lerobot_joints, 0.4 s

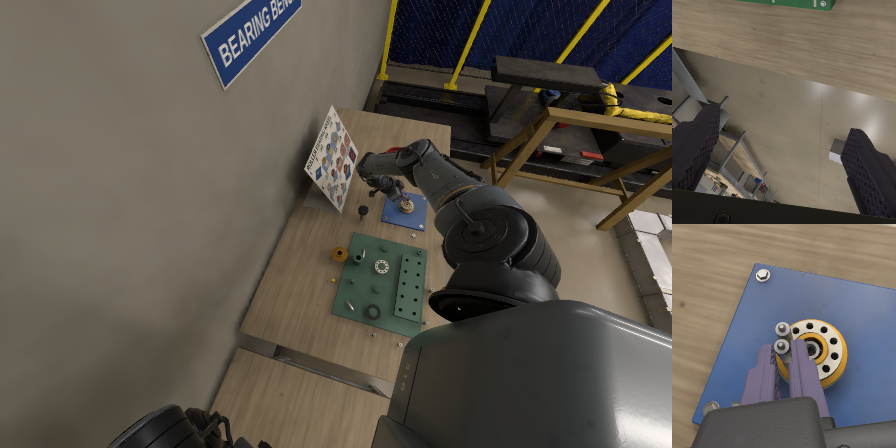R joints 40 62 -90 41 -72 -18 -137, 155 -750 939, -59 -39 -70, -55 83 0, 13. L joints 118 19 -122 135 -70 43 11, 200 188 1239, -53 37 -76, -15 -93 -35, 94. Torso joints 648. Base. Head -66 60. Camera 187 -61 1765, 20 -45 -87, -91 -41 0
{"right_j1.pos": 39.7, "right_j2.pos": 61.5, "right_j3.pos": -90.4, "right_j4.pos": 40.7, "right_j5.pos": -72.0, "right_j6.pos": -17.8, "right_j7.pos": -136.6, "right_grip.pos": 13, "left_j1.pos": 117.8, "left_j2.pos": 18.9, "left_j3.pos": -122.5, "left_j4.pos": 134.8, "left_j5.pos": -69.5, "left_j6.pos": 42.5, "left_j7.pos": 11.2, "left_grip.pos": 100, "t1.pos": 648.4, "forward.pos": 0.0, "left.pos": 0.0, "turn_left.pos": 0.0, "pan.pos": -65.9, "tilt.pos": 60.3}

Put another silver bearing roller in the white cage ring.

{"right_j1.pos": 40.2, "right_j2.pos": 63.1, "right_j3.pos": -90.2, "right_j4.pos": 43.1, "right_j5.pos": -72.9, "right_j6.pos": -18.5, "right_j7.pos": -135.8, "right_grip.pos": 27, "left_j1.pos": 117.8, "left_j2.pos": 18.8, "left_j3.pos": -122.5, "left_j4.pos": 134.8, "left_j5.pos": -69.5, "left_j6.pos": 42.5, "left_j7.pos": 11.2, "left_grip.pos": 100, "t1.pos": 648.6, "forward.pos": -0.1, "left.pos": 0.0, "turn_left.pos": 0.0, "pan.pos": -65.8, "tilt.pos": 60.2}
